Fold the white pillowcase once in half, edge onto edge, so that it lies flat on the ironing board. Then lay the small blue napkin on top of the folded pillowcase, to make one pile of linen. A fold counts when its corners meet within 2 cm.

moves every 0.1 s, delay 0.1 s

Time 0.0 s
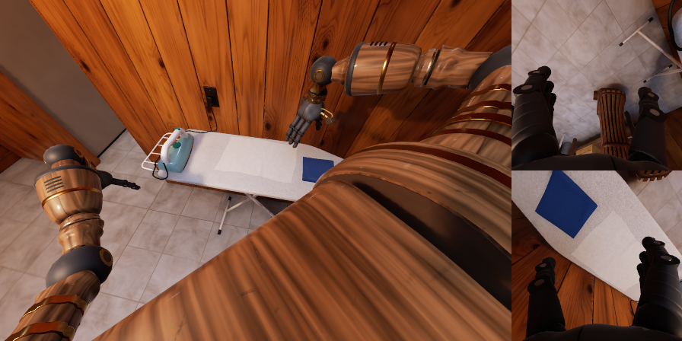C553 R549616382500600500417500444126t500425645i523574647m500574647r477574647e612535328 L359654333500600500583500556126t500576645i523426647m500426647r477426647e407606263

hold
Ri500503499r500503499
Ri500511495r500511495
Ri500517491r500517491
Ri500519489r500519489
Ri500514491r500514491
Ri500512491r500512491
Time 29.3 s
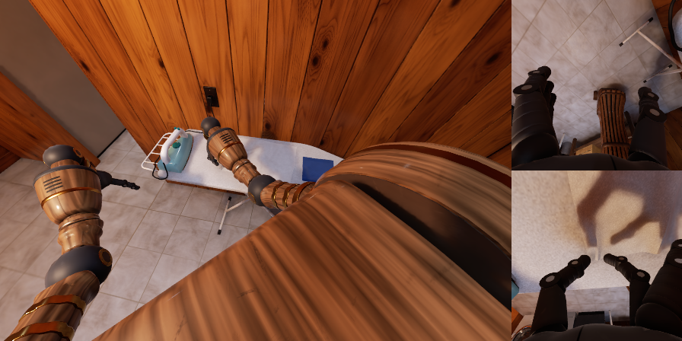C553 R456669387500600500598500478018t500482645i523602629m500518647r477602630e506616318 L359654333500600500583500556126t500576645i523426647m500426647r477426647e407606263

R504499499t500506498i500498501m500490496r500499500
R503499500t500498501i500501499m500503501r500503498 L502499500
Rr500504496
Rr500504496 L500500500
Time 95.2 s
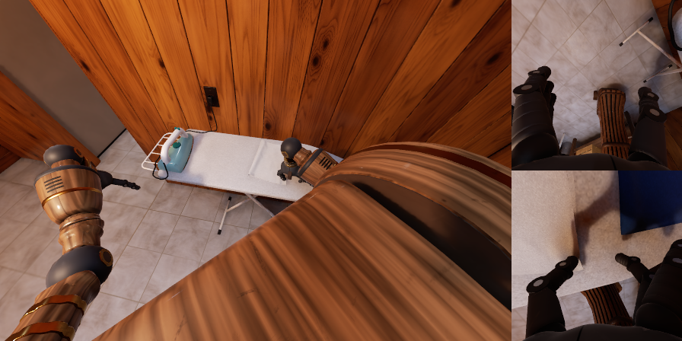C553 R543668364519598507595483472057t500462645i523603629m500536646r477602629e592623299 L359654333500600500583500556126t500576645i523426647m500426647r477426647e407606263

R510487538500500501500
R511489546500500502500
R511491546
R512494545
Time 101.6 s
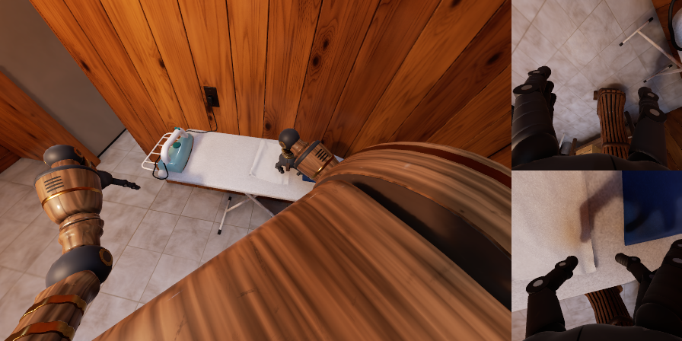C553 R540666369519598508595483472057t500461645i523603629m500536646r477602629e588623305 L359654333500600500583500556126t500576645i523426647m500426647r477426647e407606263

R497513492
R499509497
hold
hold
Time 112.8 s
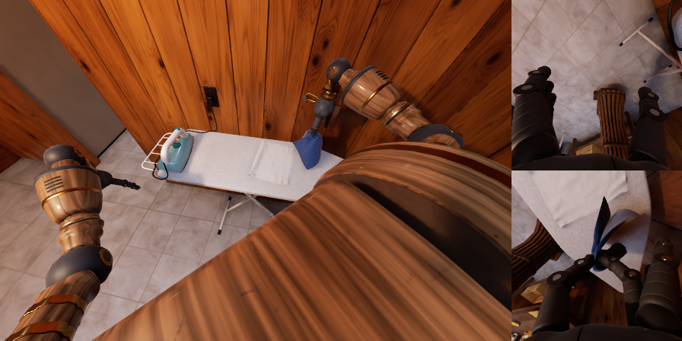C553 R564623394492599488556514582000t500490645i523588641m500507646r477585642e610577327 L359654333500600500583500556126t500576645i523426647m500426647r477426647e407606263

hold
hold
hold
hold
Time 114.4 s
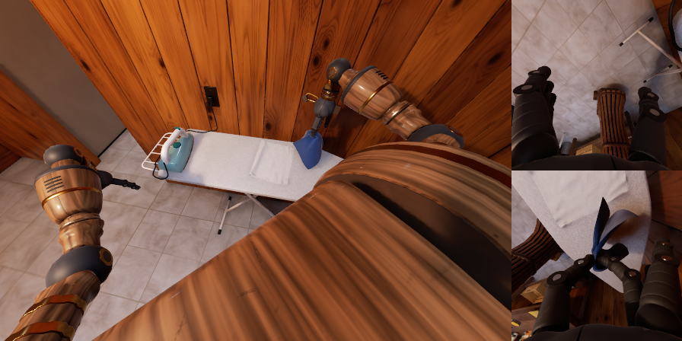C553 R564623394492599488556514582000t500490645i523588641m500507646r477585642e610577327 L359654333500600500583500556126t500576645i523426647m500426647r477426647e407606263

L500500501
hold
hold
hold
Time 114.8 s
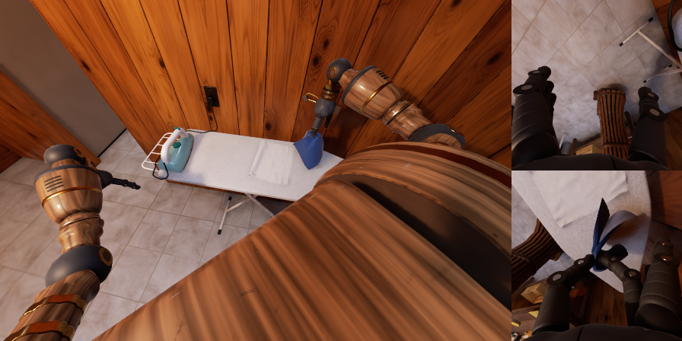C553 R564623394492599488556514582000t500490645i523588641m500507646r477585642e610576327 L359654333500600500583500556126t500576645i523426647m500426647r477426647e407605263

hold
hold
hold
hold
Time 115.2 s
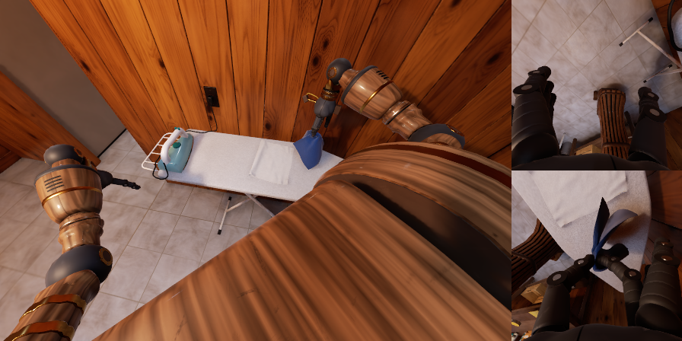C553 R564623394492599488556514582000t500490645i523588641m500507646r477585642e610576327 L359654334500600500583500556126t500576645i523426647m500426647r477426647e407605263

hold
hold
hold
hold
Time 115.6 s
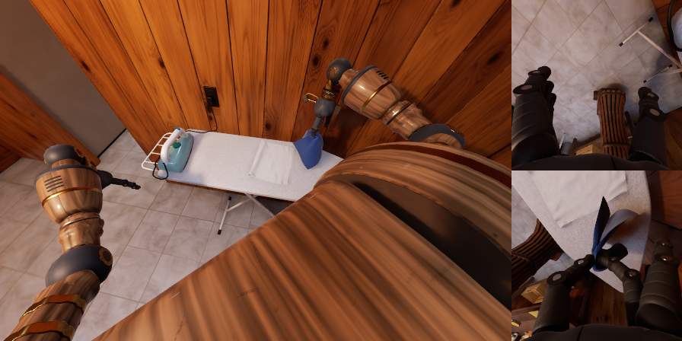C553 R564623394492599488556514582000t500490645i523588641m500507646r477585642e610576327 L359654333500600500583500556126t500576645i523426647m500426647r477426647e407605263

hold
hold
hold
hold
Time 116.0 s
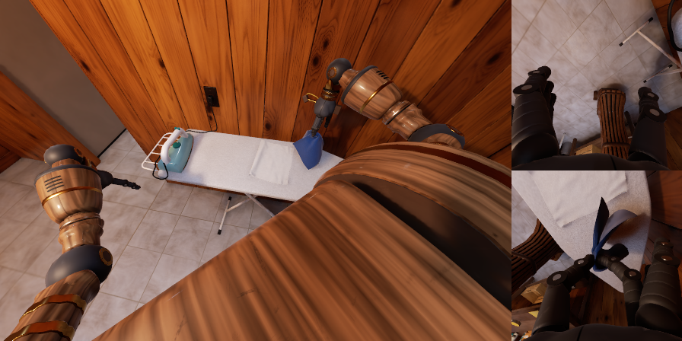C553 R564623394492599488556514582000t500490645i523588641m500507646r477585642e610576327 L359654333500600500583500556126t500576645i523426647m500426647r477426647e407605263

hold
hold
hold
hold
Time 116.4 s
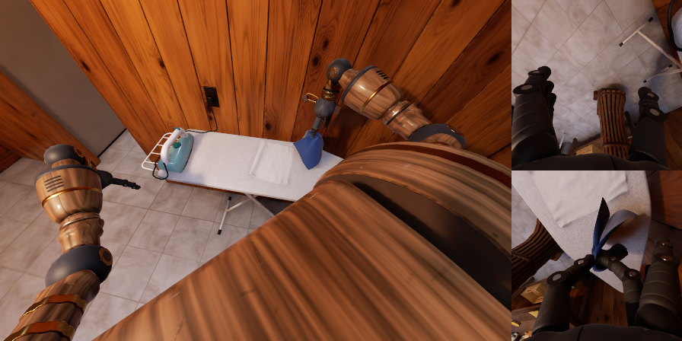C553 R564623394492599488556514582000t500490645i523588641m500507646r477585642e610576327 L359654333500600500583500556126t500576645i523426647m500426647r477426647e407605263

R493495503503497501500
R485489506506493502500
R480485508509489502500
R477483511511487502500
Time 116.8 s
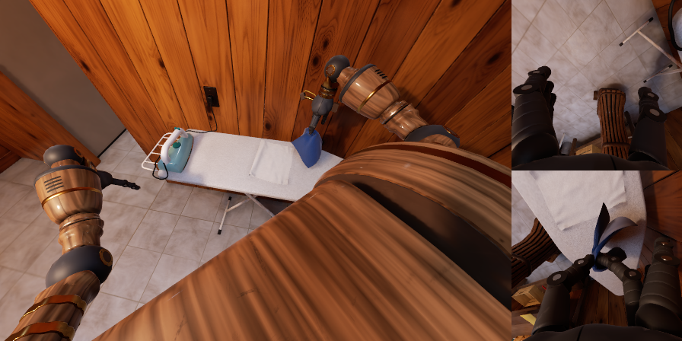C553 R560620396491599494550510586000t500490645i523587641m500507646r477585642e609578328 L359654333500600500583500556126t500576645i523426647m500426647r477426647e407606263

R474485512511487503500
R473489513510486504500
R474493513510485505500
R473495513510485505500 L501499499
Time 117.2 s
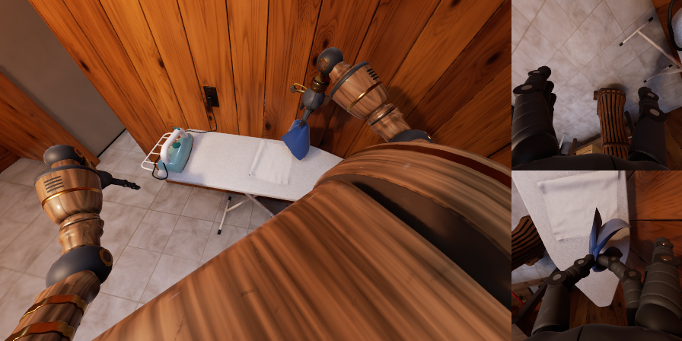C553 R548614402486599507530497595000t500490645i523587641m500507646r477585642e603584331 L359654333500600500583500556126t500576645i523426647m500426647r477426647e407606263

R471498515510485505500 L499499500
R469499516509485504500 L499500500
R468500516509485503500
R469500516509485501500
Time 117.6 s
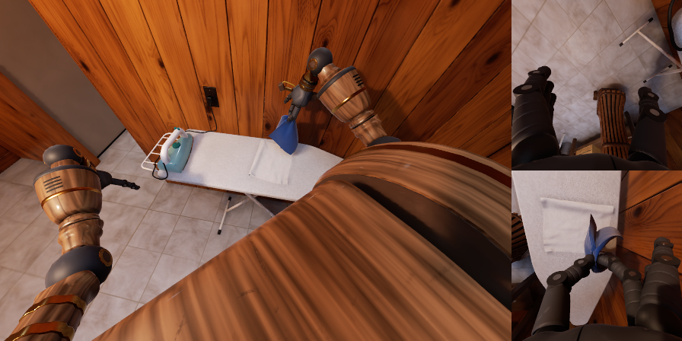C553 R535613409477596516508485599000t500490645i523587641m500507646r477585642e593592334 L359654333500600500583500556126t500576645i523426647m500426647r477426647e407606262

R470501515508484500500
R470501515507484500500
R470502516506484498500
R470502516504484495500
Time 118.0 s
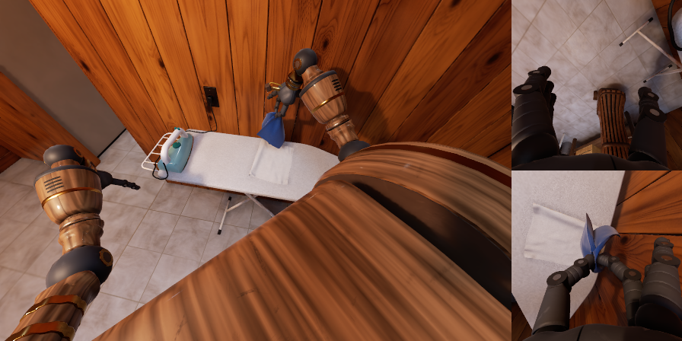C553 R522614416472594521484474595000t500490645i523587641m500507646r477585642e577600338 L359653333500600500583500556126t500576645i523426647m500426647r477426647e407606263

R473502514503486495500
R477501511502488495500 L499500500
R482500509502490496500
R486500507502492497500
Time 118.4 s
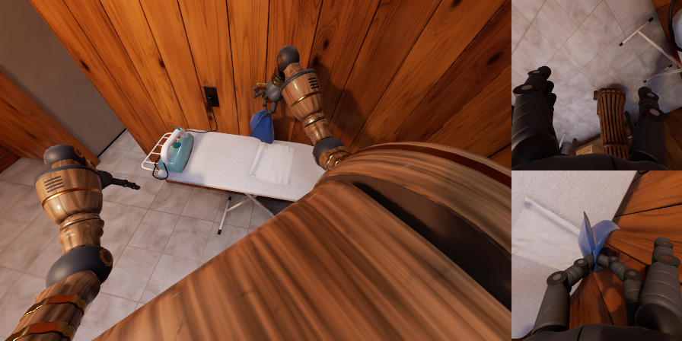C553 R511615422475595518463473589000t500490645i523587641m500507646r477585642e558602343 L359654333500600500583500556126t500576645i523426647m500426647r477426647e407606262

R490500504501494498500
R494500503501496498500
R497500502
R499500500
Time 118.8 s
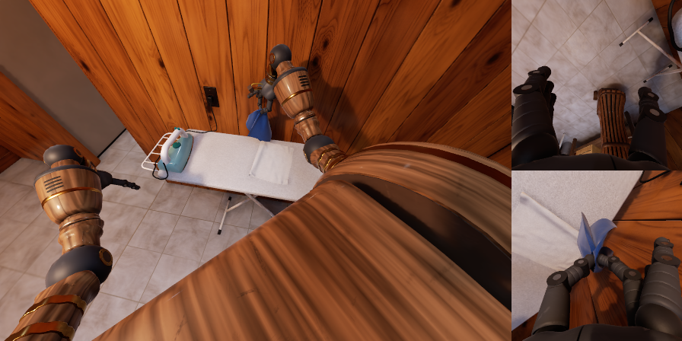C553 R507615424477596518455473585000t500490645i523587641m500507646r477585642e550601345 L359654333500600500583500556126t500576645i523426647m500426647r477426647e407606263

hold
hold
hold
hold
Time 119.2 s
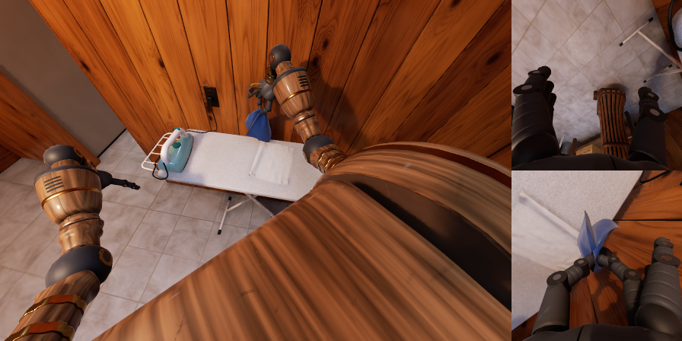C553 R506615424477596518455473585000t500490645i523587641m500507646r477585642e550601345 L359654333500600500583500556126t500576645i523426647m500426647r477426647e407606263

hold
L501499499
hold
hold
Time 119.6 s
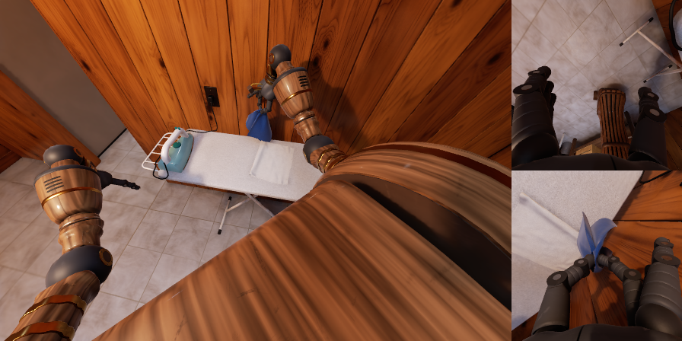C553 R507615424477596518455473585000t500490645i523587641m500507646r477585642e550601345 L359654333500600500583500556126t500576645i523426647m500426647r477426647e407606263

hold
hold
hold
hold
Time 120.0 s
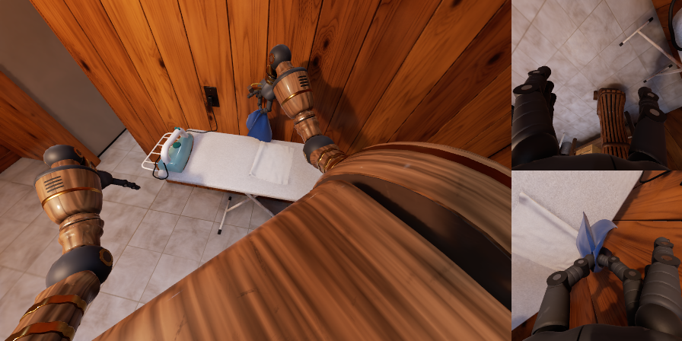C553 R507616424477596518455473585000t500490645i523587641m500507646r477585642e550601344 L359654333500600500583500556126t500576645i523426647m500426647r477426647e407606262

hold
R500499500
hold
hold
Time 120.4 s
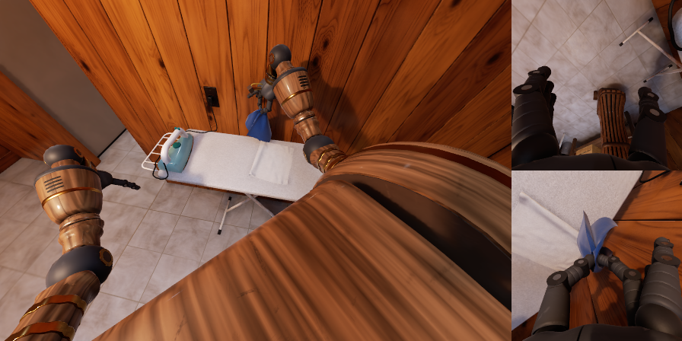C553 R507615424477596518455473585000t500490645i523587641m500507646r477585642e550601345 L359654333500600500583500556126t500576645i523426647m500426647r477426647e407606263

hold
hold
hold
hold
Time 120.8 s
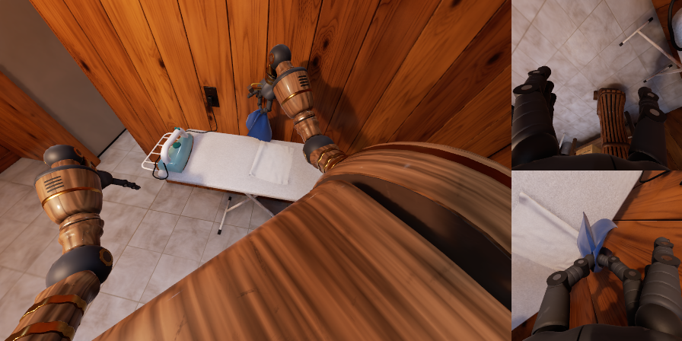C553 R507615424477596518455473585000t500490645i523587641m500507646r477585642e550601345 L359654333500600500583500556126t500576645i523426647m500426647r477426647e407606263

hold
hold
hold
hold
hold
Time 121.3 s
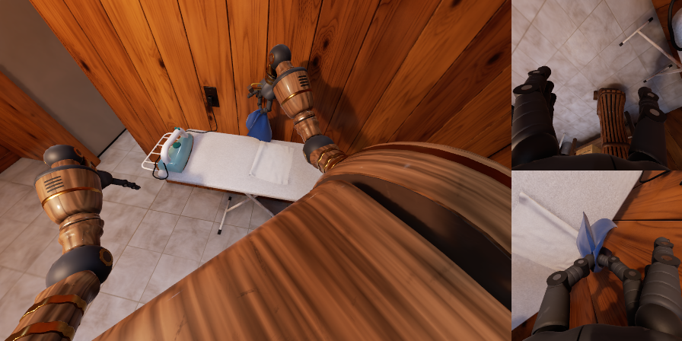C553 R507615424477596518455473585000t500490645i523587641m500507646r477585642e550601345 L359654333500600500583500556126t500576645i523426647m500426647r477426647e407606263

hold
R501499499
hold
hold
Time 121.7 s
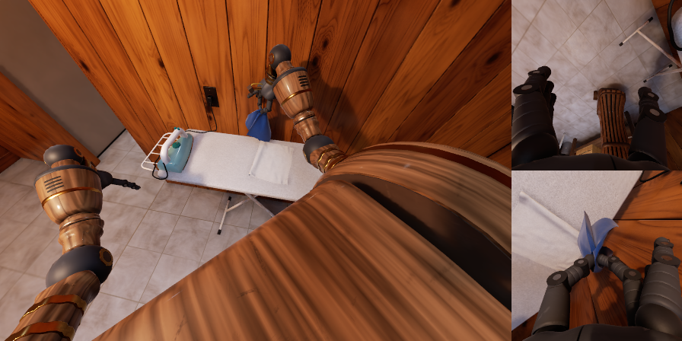C553 R507615424477596518455473585000t500490645i523587641m500507646r477585642e550601345 L359654333500600500583500556126t500576645i523426647m500426647r477426647e407606263

R498500500
R498500500 L499500500
hold
hold
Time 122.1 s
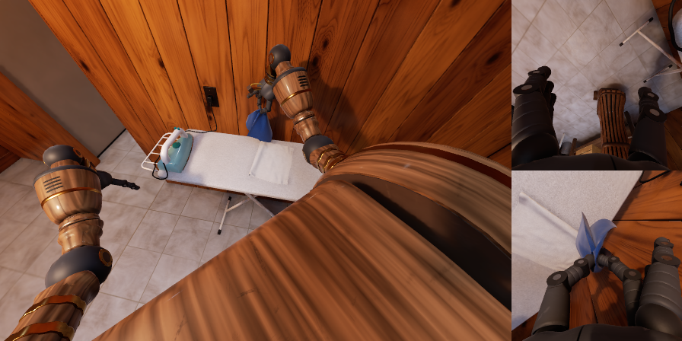C553 R506616424477596518455473585000t500490645i523587641m500507646r477585642e550601345 L359654333500600500583500556126t500576645i523426647m500426647r477426647e407606262

hold
hold
hold
hold
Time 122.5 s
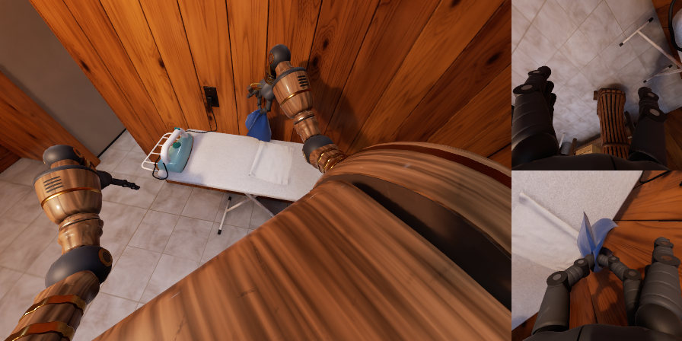C553 R506615424476596518455473585000t500490645i523587641m500507646r477585642e549601345 L359654333500600500583500556126t500576645i523426647m500426647r477426647e407606263

hold
hold
hold
hold
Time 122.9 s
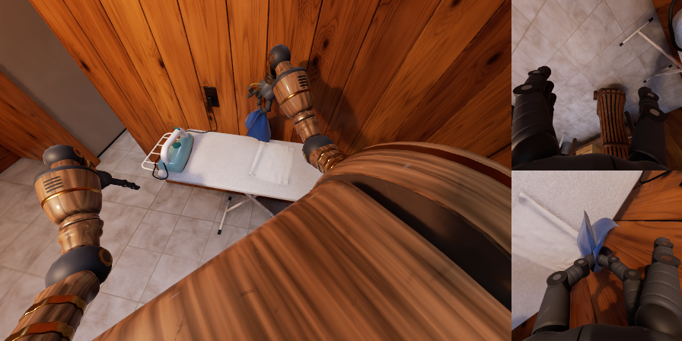C553 R506615424477596518455473585000t500490645i523587641m500507646r477585642e550601345 L359654333500600500583500556126t500576645i523426647m500426647r477426647e407606263

hold
hold
hold
hold
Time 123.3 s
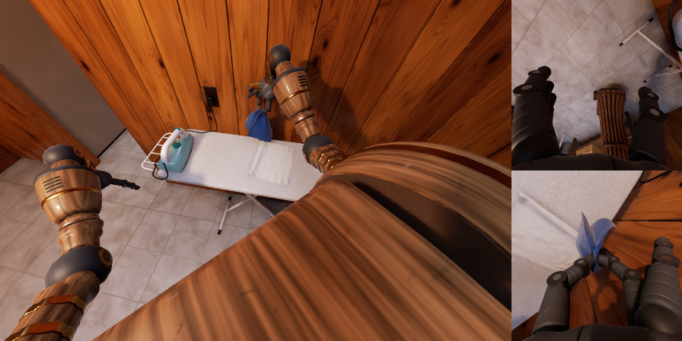C553 R506615424477596518455473585000t500490645i523587641m500507646r477585642e550601345 L359654333500600500583500556126t500576645i523426647m500426647r477426647e407606262

hold
hold
hold
R503506491500499500500
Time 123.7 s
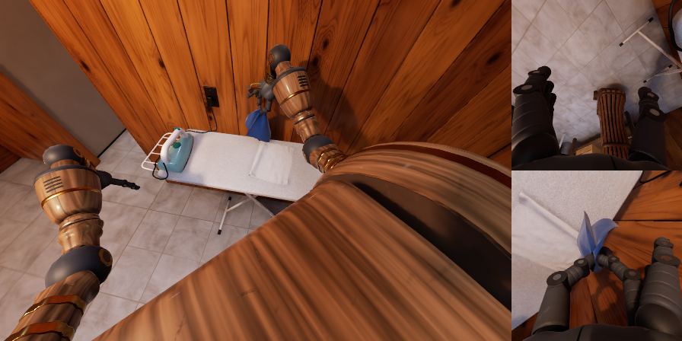C553 R506615424477596518455473585000t500490645i523587641m500507646r477585642e550601345 L359654333500600500583500556126t500576645i523426647m500426647r477426647e407606263

R505514483500497501500
R508521477500497501500
R512524473500498500500
R514527471499499500500
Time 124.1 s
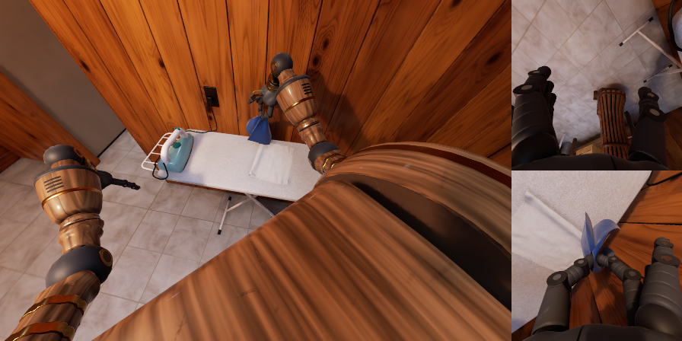C553 R508621418476595517453473584000t500490645i523587641m500507646r477585642e556606340 L359654333500600500583500556126t500576645i523426647m500426647r477426647e407606262

R516526471497499499500 L500499499
R517526473494499497500
R517527475493499495500
R516528476494499494500
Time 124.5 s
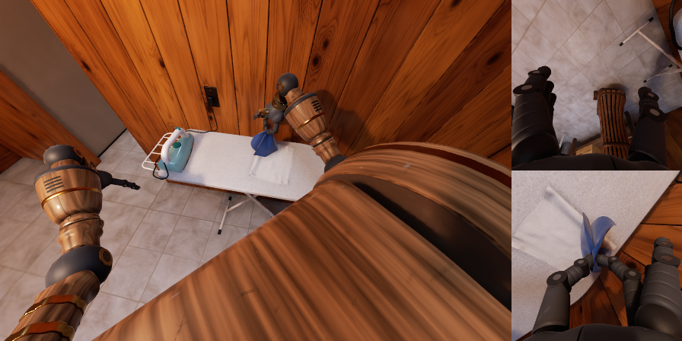C553 R515633406478597513451477584000t500490645i523587641m500507646r477585642e569612332 L359653333500600500583500556126t500576645i523426647m500426647r477426647e407606263

R515528475497499494500 L501500501
R515528473500500493500
R515528473502500493500
R515529474500500493500 L500499498
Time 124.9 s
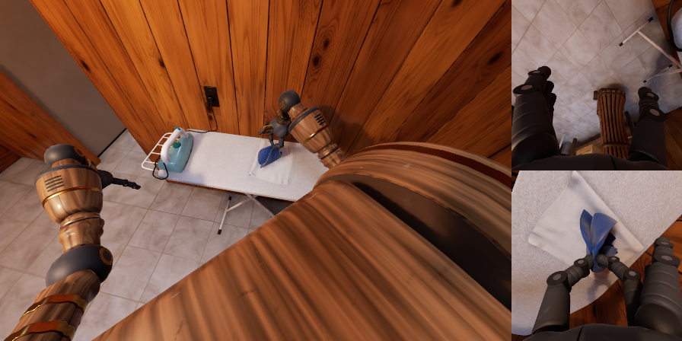C553 R522646394487599509449486585000t500490645i523587641m500507646r477585642e577616324 L360654334500600500583500556126t500576645i523426647m500426647r477426647e407605263

R514530476496499494500 L499500498
R513531478493499494500
R513530479492500494500
R511526482
